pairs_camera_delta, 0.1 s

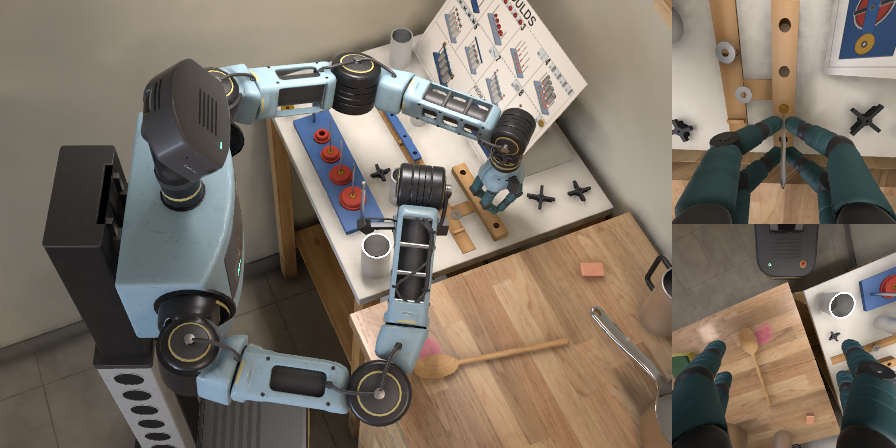R 124 62 1492, 0 53 85, -2 -85 53, 112, tips 19 -66 131, 19 66 131, -19 66 131, -19 -66 131. L 316 -48 1772, -1 53 85, 91 -34 22, 1, tips 18 8 131, 19 -9 131, -19 -7 131, -19 7 131. Base. Camera 1550, 0 -53 -85

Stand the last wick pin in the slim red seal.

R: position x=+0 y=+0 z=+0 rotation rx=+0.0 ry=+0.0 rz=+0.0 | L: position x=+0 y=-3 z=-5 grip=-1 thumb thumb_x=+1 thumb_y=+0 thumb_z=+0 index index_x=+0 index_y=+1 index_z=-1 middle middle_x=+0 middle_y=+3 middle_z=+0 ring ring_x=+0 ring_y=-1 ring_z=-1 | base forward=+0 left=+0 turn_left=+0.0
